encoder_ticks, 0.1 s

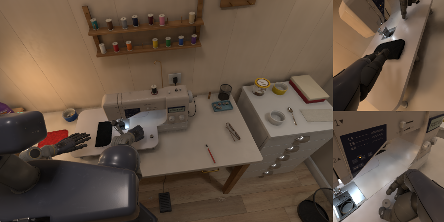R joints 74 -35 -66 123 -34 -56 51, 445 -188 849, 49 30 -82, 49 -87 -2, 17, tips 15 25 124, 15 69 125, 7 44 74, -10 40 66, -22 39 59. L joints 34 -11 -25 128 30 -87 -49, 364 124 842, 15 -7 -99, -70 70 -15, 29, tips 56 -104 74, 27 -144 97, 4 -153 101, -18 -145 98, -40 -123 85. Torso joints 544. Base. Camera -173 -343 1749, 64 -5 -77, -12 -99 -4
2889,1646,1298,3443,1663,1416,2632,17,15,25,124,15,69,125,7,44,74,-10,40,66,-22,39,59,2436,1920,1759,3503,2387,1063,1487,29,56,-104,74,27,-144,97,4,-153,101,-18,-145,98,-40,-123,85,544,0,0,2048

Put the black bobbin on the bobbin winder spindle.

2886,1648,1305,3439,1667,1421,2633,17,15,25,124,15,69,125,7,43,75,-10,40,66,-21,39,59,2436,1921,1759,3503,2387,1063,1487,29,56,-104,74,27,-143,98,4,-153,101,-18,-145,98,-40,-122,85,544,0,0,2048
